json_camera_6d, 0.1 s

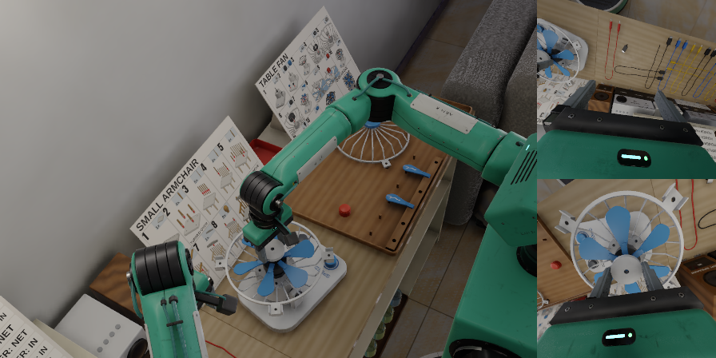R 9 160 1308, 10 64 76, -69 60 -41, 54. L -130 261 969, 11 64 76, -47 71 -52, 110. Base. Camera 1322, -10 -64 -76
{"right": {"position": [0.009, 0.160, 1.308], "rotation": [0.716, 0.485, -0.502, -0.690, 0.599, -0.406], "gripper": 0.054}, "left": {"position": [-0.130, 0.261, 0.969], "rotation": [0.875, 0.306, -0.376, -0.473, 0.708, -0.524], "gripper": 0.110}, "base": [0.000, 0.000, 0.000]}

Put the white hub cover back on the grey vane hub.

{"right": {"position": [0.009, 0.162, 1.310], "rotation": [0.716, 0.485, -0.502, -0.691, 0.599, -0.406], "gripper": 0.045}, "left": {"position": [-0.130, 0.261, 0.969], "rotation": [0.875, 0.307, -0.376, -0.473, 0.708, -0.525], "gripper": 0.110}, "base": [0.000, 0.000, 0.000]}
